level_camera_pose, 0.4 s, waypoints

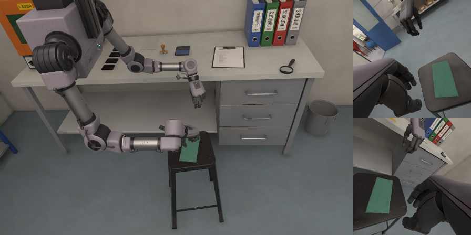R -24 890 794, 0 100 0, 61 0 80, 30, tips 15 24 124, 22 70 125, 5 69 125, -11 40 66, -27 38 59. L 29 890 1090, 0 100 0, -29 0 96, 30, tips 15 -25 124, 23 -70 125, 5 -69 125, -11 -40 66, -27 -38 59. Base. Camera 1773, -6 67 74, 100 9 0
R494722449500600500561500580030t500500500i500500500m500500500r500500500l500500500 L507722522500600500471500596030t500500500i500500500m500500500r500500500l500500500 B500500500

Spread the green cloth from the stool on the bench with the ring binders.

R493743449500600500559500581030i500501500m500501500 L507744522500600500473500596030t500501500m500499500r500500499
